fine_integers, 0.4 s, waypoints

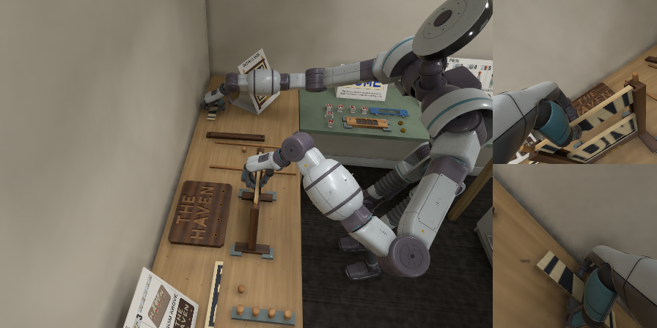R 893 -626 755, -4 -27 -96, 99 -17 0, 31, tips 23 23 136, 24 93 137, 9 54 93. L 730 203 1046, 1 -2 -100, -98 21 -2, 7, tips 22 -44 153, 29 -71 155, 6 -71 154. Base. Camera 859 1012 1994, -7 -69 -72, -100 8 2
89256,-62596,75461,22491,18962,-3154,3074,2348,2254,13600,2401,9320,13736,861,5415,9280,73048,20322,104638,19703,-24442,357,666,2154,-4416,15300,2905,-7128,15455,583,-7117,15409,0,0,0

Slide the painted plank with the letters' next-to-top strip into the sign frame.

89229,-62905,74621,22482,18958,-3177,877,2370,2959,13462,2572,8324,13325,861,5416,9135,73067,20271,97585,19728,-24426,389,0,2277,-5914,14796,2934,-6016,15080,605,-6676,15211,36,-2,3
